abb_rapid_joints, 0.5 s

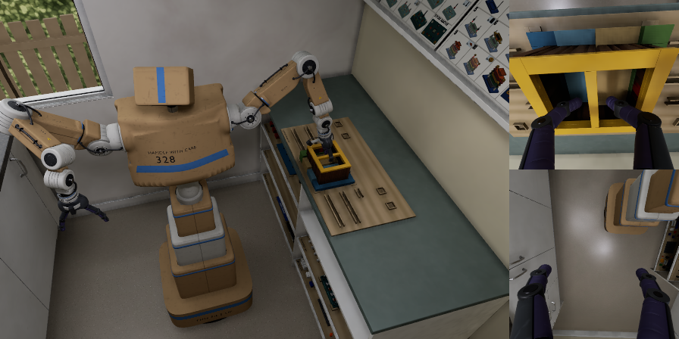R joints -8 133 17 136 -60 32 64, 255 -381 268, 0 0 -100, 0 100 0, 126, tips 0 -74 146, 0 74 147. L joints 18 129 -91 117 -15 -3 85, 28 665 112, 1 24 -97, -100 1 -1, 36, tips 0 26 146, 0 -26 146. Torso joints 583. Base. Camera 1195 -5 1390, -67 18 -72, 26 96 -1
T_ROB_R: MoveAbsJ [-8.1,132.7,17.4,135.7,-59.9,31.6,64.5], vmax, fine, tool0;
T_ROB_R: g_MoveTo 126.1;
T_ROB_R: Set_thumb [0.0,-74.4,146.1];
T_ROB_R: Set_index [0.0,73.6,146.7];
T_ROB_L: MoveAbsJ [17.7,129.1,-91.5,117.0,-14.8,-2.6,85.2], vmax, fine, tool0;
T_ROB_L: g_MoveTo 35.9;
T_ROB_L: Set_thumb [0.0,26.4,145.7];
T_ROB_L: Set_index [0.0,-26.0,146.1];
Set_torso [582.8];
Set_base [0.0,0.0,0.0];

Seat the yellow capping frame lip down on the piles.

T_ROB_L: MoveAbsJ [17.3,132.5,-90.1,118.8,-15.6,-0.9,85.5], vmax, fine, tool0;
T_ROB_L: g_MoveTo 35.7;
T_ROB_L: Set_thumb [0.0,27.2,145.4];
T_ROB_L: Set_index [0.0,-25.9,146.1];
